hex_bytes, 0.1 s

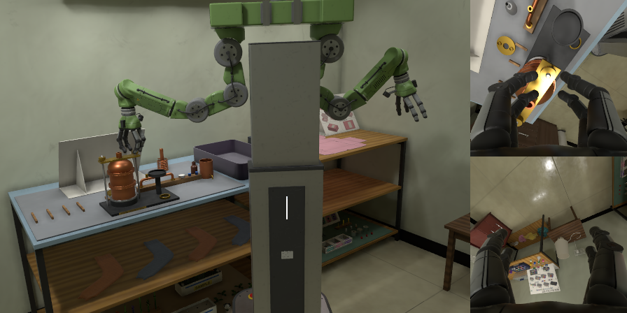R 738 320 1758, 34 94 3, -9 0 100, 126, tips 18 -74 147, 18 74 147, -18 74 147, -18 -74 147. L -457 424 1734, 0 100 0, 90 0 -43, 35, tips 18 26 147, 18 -25 146, -18 -25 147, -18 25 147. Base. Camera 1454, -1 26 96, 100 4 0

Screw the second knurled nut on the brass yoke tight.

8008008008008008000008008008008008008008008008008008008008088358057FD802556B9B800800800800800800800800800800800800800800800
